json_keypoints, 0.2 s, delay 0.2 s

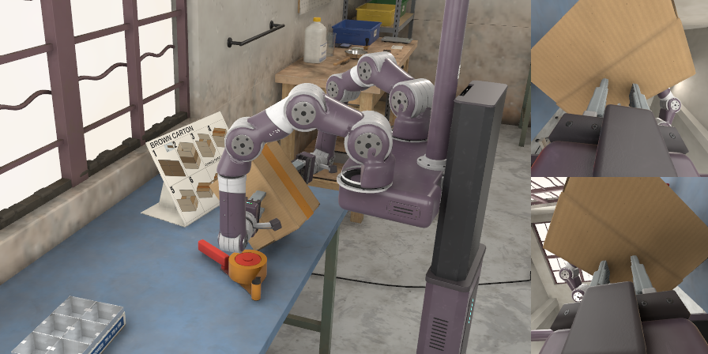R 410 -132 970, 11 99 1, 9 0 -100, 41. L 402 73 969, 19 -98 1, -8 0 100, 41. Base. Camera -338 1464 1718, 42 -82 -39, -88 -47 2
{"right": {"points": [396.4, -251.0, 968.9, 406.7, -131.6, 999.9, 412.3, -131.9, 939.3]}, "left": {"points": [379.3, 190.7, 967.8, 399.7, 72.9, 999.7, 404.3, 72.9, 939.3]}, "base": [0.0, 0.0, 0.000]}

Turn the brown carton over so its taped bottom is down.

{"right": {"points": [421.9, -241.2, 951.1, 391.8, -122.5, 968.5, 425.5, -122.0, 918.3]}, "left": {"points": [414.9, 189.2, 952.2, 389.4, 69.3, 968.9, 422.9, 70.3, 918.8]}, "base": [0.0, 0.1, 0.000]}
